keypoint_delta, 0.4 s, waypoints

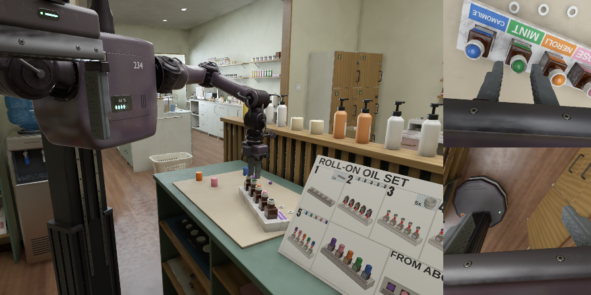R -165 51 267, 0 100 0, -43 0 -90, 110. L 121 351 1044, 0 100 0, 45 0 -89, 34. Base. Camera 478, 0 23 97, 100 1 0

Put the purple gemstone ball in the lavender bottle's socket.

R499500500501500500501500500 L532498565512500509489500493 B500500500
